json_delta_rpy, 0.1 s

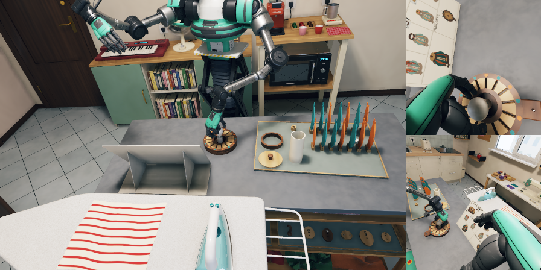R 533 -213 1339, -34 26 -90, 59 81 1, 96, tips 15 -12 123, 21 106 124, 4 106 125, -13 107 122, -28 104 102. L 450 179 876, -31 21 -93, -76 53 37, 57, tips 15 -10 124, 24 -83 125, 7 -83 125, -10 -40 66, -21 -39 59. Base. Camera 1414 710 1764, -65 -42 -63, -45 88 -13

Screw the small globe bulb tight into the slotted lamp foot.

{"left": {"position": {"x": -0.1, "y": 0.7, "z": 0.5}, "rotation": {"roll": -0.1, "pitch": 0.1, "yaw": 11.8}}}
